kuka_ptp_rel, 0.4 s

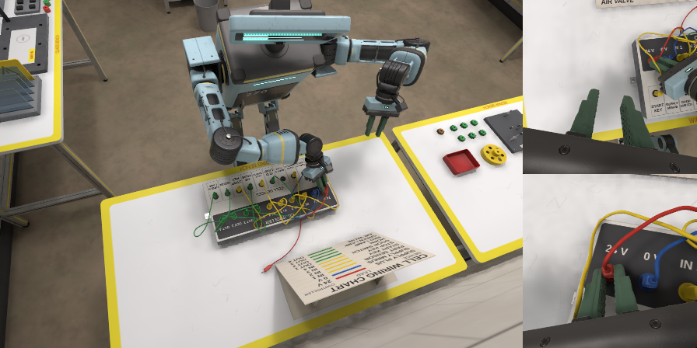R joints 118 5 -102 95 -128 65 -103, 546 98 73, 55 25 -80, 42 -91 0, 12. L joints 136 65 -81 123 -86 87 -140, 472 265 283, 40 -15 -90, -35 -94 0, 28. Torso joints 383. Base. Camera 887 -348 1056, -42 20 -88, 31 95 7

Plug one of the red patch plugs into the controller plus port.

R: PTP_REL {A1 0.88, A2 0.26, A3 0.59, A4 0.85, A5 0.71, A6 0.78, A7 0.04}
R: GRIP(27.8)
L: PTP_REL {A1 0.18, A2 0.04, A3 0.10, A4 0.32, A5 0.10, A6 0.13, A7 0.28}
